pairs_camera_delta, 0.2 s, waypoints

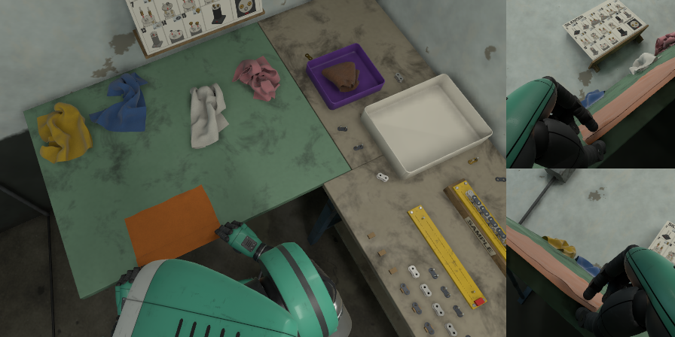R -102 207 1233, -64 -13 76, -54 -62 -56, 2, tips 15 34 124, 16 60 124, 6 44 73, -10 40 65, -22 39 59. L -327 312 1187, 5 -45 89, -4 89 45, 4, tips 15 -32 124, 16 -60 125, 6 -43 74, -10 -40 66, -21 -39 59. Base. Camera 2042, 0 -39 -92

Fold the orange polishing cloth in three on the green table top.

R: position x=+0 y=+0 z=+0 rotation rx=+0.0 ry=+0.0 rz=+0.0 grip=-1 thumb thumb_x=+0 thumb_y=+2 thumb_z=-1 index index_x=+0 index_y=-2 index_z=+0 middle middle_x=+0 middle_y=+0 middle_z=+1 ring ring_x=+0 ring_y=+0 ring_z=+2 little little_x=+1 little_y=+0 little_z=+0 | L: position x=+1 y=-1 z=+0 grip=-4 thumb thumb_x=+1 thumb_y=-5 thumb_z=-1 index index_x=+1 index_y=+5 index_z=-2 middle middle_x=+0 middle_y=+0 middle_z=-1 ring ring_x=+0 ring_y=+0 ring_z=-1 little little_x=+0 little_y=+0 little_z=-1
